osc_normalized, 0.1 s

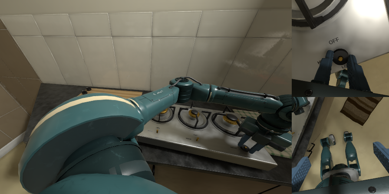R 402 -107 479, 0 0 -100, 0 -100 0, 110. L 534 57 100, 0 0 -100, 17 -99 0, 25. Base. Head 60 34. Camera 73 77 490, 41 72 -56, 87 -50 0

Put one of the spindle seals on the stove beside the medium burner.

[0.000, 0.000, 0.000, 0.000, 0.000, 0.000, -1.00, 0.001, -0.004, -0.012, 0.000, 0.000, 0.000, 0.67, 0.000, 0.000, 0.000, 0.000, 0.000]
